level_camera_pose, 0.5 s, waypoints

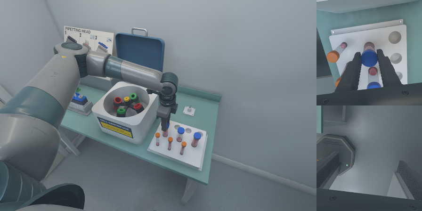R 535 207 104, 0 100 0, 94 0 -35, 128. L 36 572 421, 0 100 0, 37 0 93, 34. Base. Head 21 45. Camera 687, 0 71 70, 100 0 0
R634552276500600500594500465128 L509643355500600500537500593034 B500500500 E500500

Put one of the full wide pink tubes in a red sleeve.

L509620355500600500538500593028
